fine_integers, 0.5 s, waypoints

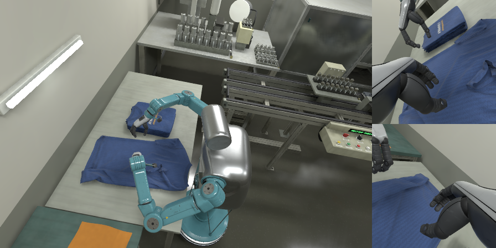R 557 -128 178, -4 22 -97, 89 45 6, 43, tips 15 18 124, 21 76 125, 4 76 125. L 502 81 158, 0 1 -100, -44 90 0, 37, tips 15 -21 125, 21 -73 126, 4 -73 126. Base. Camera 267 682 1219, 1 -69 -73, -98 -15 13
55692,-12771,17766,-15515,-25382,-2535,4332,1504,1806,12443,2121,7649,12538,434,7627,12522,50153,8114,15825,-7140,30529,85,3704,1493,-2099,12451,2113,-7296,12563,380,-7311,12551,0,0,0

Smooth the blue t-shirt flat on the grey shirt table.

70265,-16340,11979,-19124,-24583,-708,4997,1511,1442,12436,2118,7959,12529,437,7935,12515,39014,2572,11549,-12263,28946,52,4039,1505,-1966,12445,2110,-7394,12560,384,-7408,12549,-20,0,0
